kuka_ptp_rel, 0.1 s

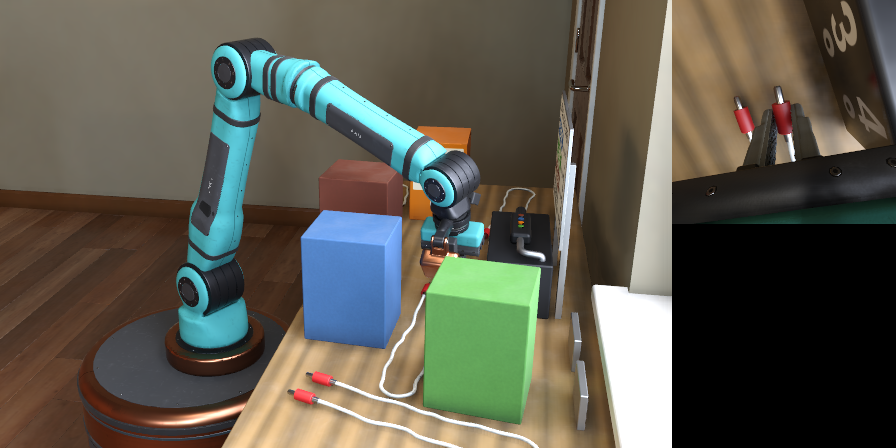R joints 44 13 96 14 76 66, 605 -442 50, 10 23 -97, 92 -40 0, 16. Base. Camera 348 -1824 717, 2 93 -37, 100 -3 -2

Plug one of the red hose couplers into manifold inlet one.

GRIP(0.0)
